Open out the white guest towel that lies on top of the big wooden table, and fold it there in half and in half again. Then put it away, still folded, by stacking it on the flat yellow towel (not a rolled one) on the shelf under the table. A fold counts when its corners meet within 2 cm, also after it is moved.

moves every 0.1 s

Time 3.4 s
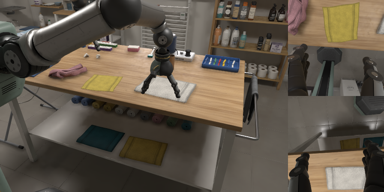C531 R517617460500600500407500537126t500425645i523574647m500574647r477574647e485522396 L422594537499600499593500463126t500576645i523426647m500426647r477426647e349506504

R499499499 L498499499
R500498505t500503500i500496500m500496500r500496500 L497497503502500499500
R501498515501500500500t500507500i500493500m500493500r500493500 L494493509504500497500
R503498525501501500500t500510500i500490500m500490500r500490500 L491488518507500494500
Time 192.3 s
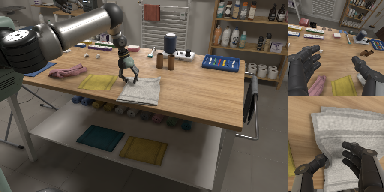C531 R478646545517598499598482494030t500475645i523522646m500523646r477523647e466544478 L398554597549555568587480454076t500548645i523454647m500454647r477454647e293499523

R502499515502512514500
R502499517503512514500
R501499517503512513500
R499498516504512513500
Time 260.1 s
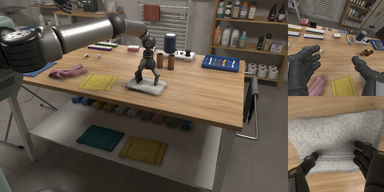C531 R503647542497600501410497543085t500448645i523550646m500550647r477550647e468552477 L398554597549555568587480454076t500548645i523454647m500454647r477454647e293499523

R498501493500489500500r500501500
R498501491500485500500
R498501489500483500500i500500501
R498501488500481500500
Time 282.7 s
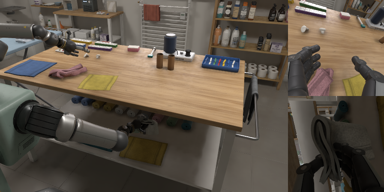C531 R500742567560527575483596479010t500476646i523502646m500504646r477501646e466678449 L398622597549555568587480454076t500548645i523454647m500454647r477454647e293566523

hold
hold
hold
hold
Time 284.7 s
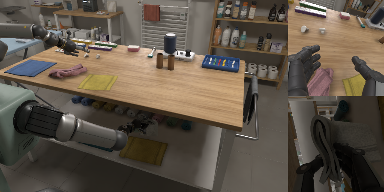C531 R500742567560527575483596479010t500476646i523502646m500504646r477501646e466678450 L398622597549555568587480454076t500548645i523454647m500454647r477454647e293566523

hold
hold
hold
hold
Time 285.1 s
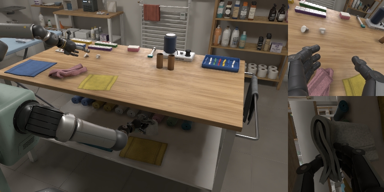C531 R500742567560527575483596479010t500476646i523502646m500504646r477501646e466678450 L398622597549555568587480454076t500548645i523454647m500454647r477454647e293566523

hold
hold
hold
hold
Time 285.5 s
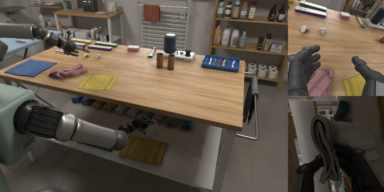C531 R500742567560527575483596479010t500476646i523502646m500504646r477501646e466678450 L398622597549555568587480454076t500548645i523454647m500454647r477454647e293566523

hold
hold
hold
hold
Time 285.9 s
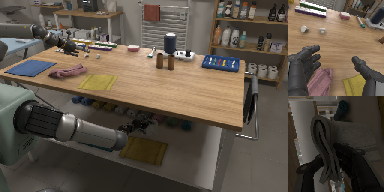C531 R500742567560527575483596479010t500476646i523502646m500504646r477501646e466678450 L398622597549555568587480454076t500548645i523454647m500454647r477454647e293566523

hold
R500507502501504500500
R500515504501509500500
R498518503500510500500
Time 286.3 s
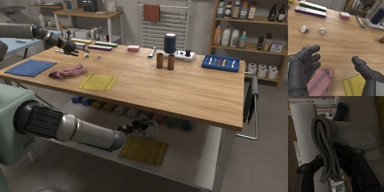C531 R501745568565527571482596480010t500476646i523502646m500504646r477501646e460681454 L398622597549555568587480454076t500548645i523454647m500454647r477454647e293566523

R498518499500508500500
R496517491499502500500
R494516484499497501500
R495515479498494502500
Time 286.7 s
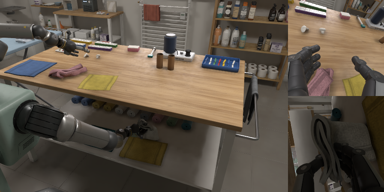C531 R499754565568528568480596480010t500476646i523502646m500504646r477501646e455685455 L398622597549555568587480454076t500548645i523454647m500454647r477454647e293566523

R494514478497492503500
R494514476496491503500
R493514476496490503500
R493515475495490504500
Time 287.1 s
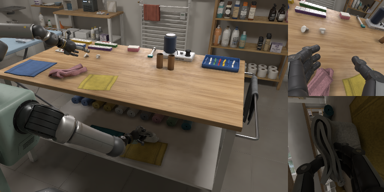C531 R496760555557535574479594472010t500476646i523503646m500504647r477501646e463684444 L398622597549555568587480454076t500548645i523454647m500454647r477454647e293566523

R494515476495490504500
R495515477496490503500
R496514479496491502500e512493488
R496514480496491502500
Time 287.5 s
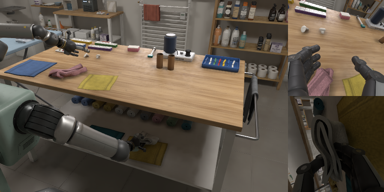C531 R494768545544543579479590462010t500476646i523503646m500505647r477502646e470681436 L398622597549555568587480454076t500548645i523454647m500454647r477454647e293566523

R496514482496491502500
R496515482495492502500
R497513484496492502500
R498512485497493502500
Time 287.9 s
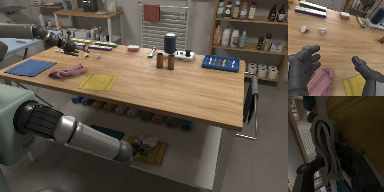C531 R492774538532549581482587454010t500477646i523503647m500505647r477502647e473679432 L398622597549555568587480454076t500548645i523454647m500454647r477454647e293566523

R497511487497494501500
R497510489497495501500
R498508490497496501500
R499504494498497500500
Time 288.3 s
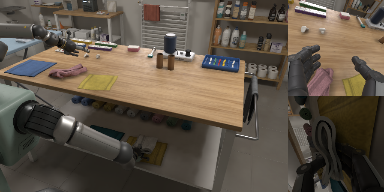C531 R491780533525554581484584449010t500477646i523503647m500505647r477502647e474679430 L398622597549555568587480454076t500548645i523454647m500454647r477454647e293566523

hold
R500499499
hold
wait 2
R499499496
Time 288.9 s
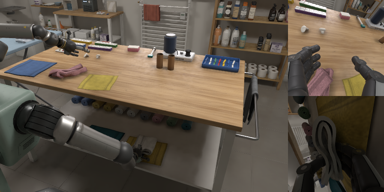C531 R491780532524554581484584448010t500477646i523503647m500505647r477502647e474679430 L398622597549555568587480454076t500548645i523454647m500454647r477454647e293567523

R498500493
R497501491
R497500493
R498499496
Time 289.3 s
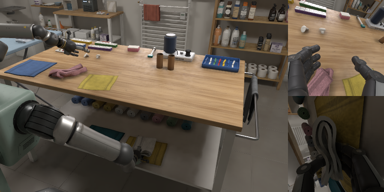C531 R490781529524554581484584448010t500477646i523504647m500505647r477502647e474679428 L398622597549555568587480454076t500548645i523454647m500454647r477454647e293567523

hold
hold
hold
R500497500499500500500t500511496i500497498m500496498r500498498
R501495501498500500500t500502498i500510500m500509500r500511500
